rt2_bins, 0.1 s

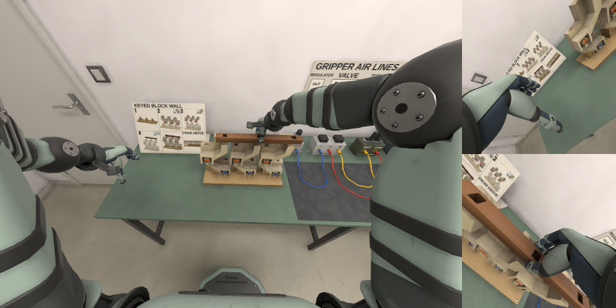R 589 -98 318, -1 12 -99, 100 2 0, 24, tips 13 20 104, 18 56 106, 4 56 106, -10 57 102. L 420 334 329, 0 0 -100, -100 0 0, 79, tips 13 7 104, 17 -85 105, 3 -85 106, -11 -86 102. Base. Camera 133 3 727, 66 1 -75, 2 -100 0

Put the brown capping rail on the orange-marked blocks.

0 128 128 128 128 128 128 226 128 128 128 128 128 128 128 128 128 128 128 128 128 128 128 128 128 128 4 128 128 128 128 128 128 128 128 128 128 128 128 128 128 128
